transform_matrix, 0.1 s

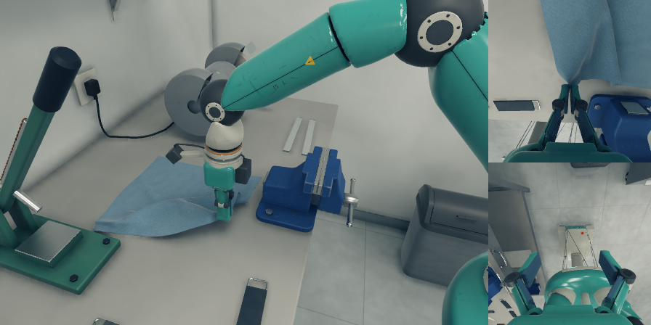R 500 77 1130, 0 0 -100, 0 -100 0, 96. L 52 689 971, 1 0 -100, 100 4 1, 3. Camera -375 518 1418, 78 24 -58, 31 -95 2
right matrix: 1.000 0.000 -0.001 0.500 0.000 -1.000 0.000 0.077 -0.001 0.000 -1.000 1.130; gripper: 0.096
left matrix: -0.037 0.999 0.006 0.052 0.999 0.037 0.001 0.689 0.001 0.006 -1.000 0.971; gripper: 0.003

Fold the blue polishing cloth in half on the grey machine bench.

right matrix: 1.000 0.000 -0.001 0.500 0.000 -1.000 0.000 0.076 -0.001 0.000 -1.000 1.130
left matrix: 0.055 0.998 0.001 0.029 0.998 -0.055 0.002 0.684 0.002 0.001 -1.000 0.961; gripper: 0.004
